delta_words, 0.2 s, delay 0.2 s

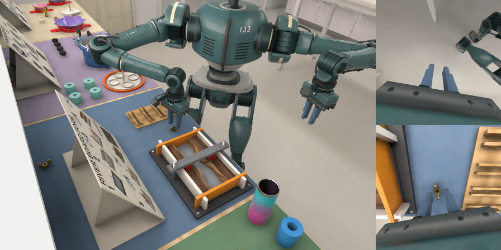R -20 699 834, -1 100 0, -73 0 68, 30. L 445 564 728, 0 100 0, -38 0 92, 22. Base. Camera 733, 3 65 76, 100 -5 0

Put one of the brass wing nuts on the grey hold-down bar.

R down 18 near 2 tipaway 0 L right 0 B500500500
